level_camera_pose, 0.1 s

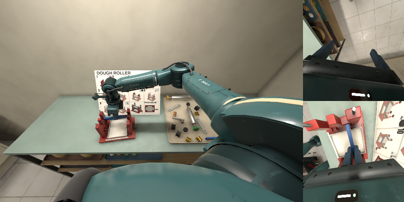R -203 461 360, -13 99 -1, -15 0 99, 8. L -486 310 -89, 0 100 0, -48 0 -88, 110. Base. Head -31 43. Camera 563, 0 69 73, 100 0 0
R449615340487599499485500599008 L379578228500600500452500412110 B500500500 E500500

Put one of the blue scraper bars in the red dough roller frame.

R449616340487599498485500599000
